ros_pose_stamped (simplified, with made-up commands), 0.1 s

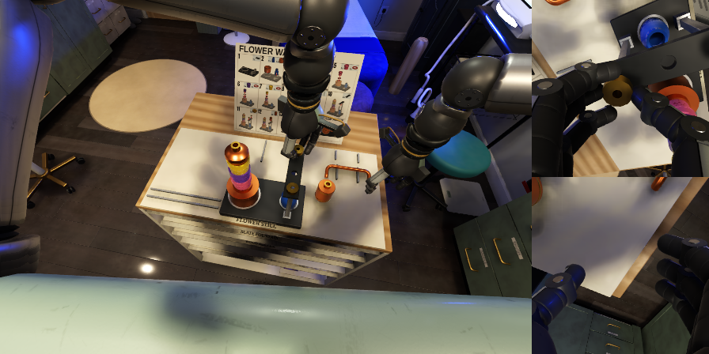R 444 -302 992, 0 0 -100, 42 -91 -1, 64, tips 0 -41 145, 23 40 146, 0 40 147, -23 40 147. L 473 -59 1097, 8 -5 -100, -82 56 -9, 21, tips 0 18 146, 23 -9 145, 0 -21 148, -23 -9 145. Base. Head 3 58. Camera 124 1 1515, 53 3 -85, 5 -100 0
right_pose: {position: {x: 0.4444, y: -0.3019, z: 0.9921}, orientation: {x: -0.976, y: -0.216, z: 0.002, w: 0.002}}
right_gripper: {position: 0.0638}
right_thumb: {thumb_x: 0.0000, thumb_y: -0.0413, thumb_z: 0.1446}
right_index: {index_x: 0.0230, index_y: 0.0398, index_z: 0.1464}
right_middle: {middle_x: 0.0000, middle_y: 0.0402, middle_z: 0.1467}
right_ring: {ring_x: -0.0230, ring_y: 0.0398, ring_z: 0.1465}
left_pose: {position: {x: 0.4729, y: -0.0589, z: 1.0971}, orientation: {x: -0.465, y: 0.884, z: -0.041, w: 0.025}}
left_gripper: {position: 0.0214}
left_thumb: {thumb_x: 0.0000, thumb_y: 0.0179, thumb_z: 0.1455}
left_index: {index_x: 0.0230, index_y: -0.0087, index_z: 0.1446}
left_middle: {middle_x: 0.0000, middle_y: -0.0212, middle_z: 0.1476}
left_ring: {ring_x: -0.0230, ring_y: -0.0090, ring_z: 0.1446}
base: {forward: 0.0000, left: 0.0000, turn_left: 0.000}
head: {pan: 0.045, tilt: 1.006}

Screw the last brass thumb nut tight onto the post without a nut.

right_gripper: {position: 0.0641}
right_thumb: {thumb_x: 0.0000, thumb_y: -0.0417, thumb_z: 0.1446}
right_index: {index_x: 0.0230, index_y: 0.0401, index_z: 0.1464}
right_middle: {middle_x: 0.0000, middle_y: 0.0399, middle_z: 0.1467}
right_ring: {ring_x: -0.0230, ring_y: 0.0402, ring_z: 0.1465}
left_pose: {position: {x: 0.4731, y: -0.0592, z: 1.0923}, orientation: {x: -0.465, y: 0.884, z: -0.041, w: 0.025}}
left_gripper: {position: 0.0064}
left_thumb: {thumb_x: 0.0000, thumb_y: 0.0080, thumb_z: 0.1415}
left_index: {index_x: 0.0230, index_y: -0.0077, index_z: 0.1446}
left_middle: {middle_x: 0.0000, middle_y: -0.0053, middle_z: 0.1426}
left_ring: {ring_x: -0.0230, ring_y: -0.0080, ring_z: 0.1446}
